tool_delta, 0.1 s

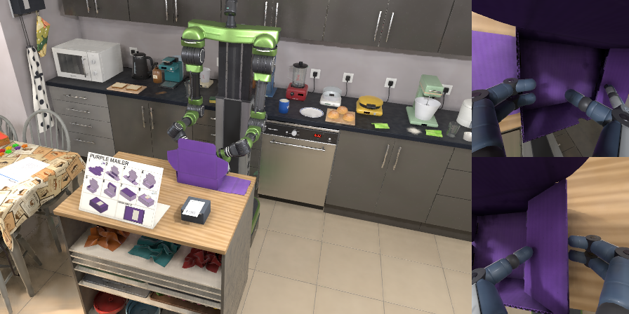R -248 1197 1821, 4 84 -55, -97 17 20, 48, tips 0 -33 130, 12 32 131, -12 32 130. L -76 1180 1761, -39 92 -1, -88 -37 30, 40, tips 0 29 130, 12 -28 131, -12 -28 131. Base. Camera 1249, 2 52 85, 100 -4 0

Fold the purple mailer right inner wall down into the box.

R497503509485506497501t500500499i500500500m500500501 L499498507498499500504t500500500i500494502m500497501 B500500500
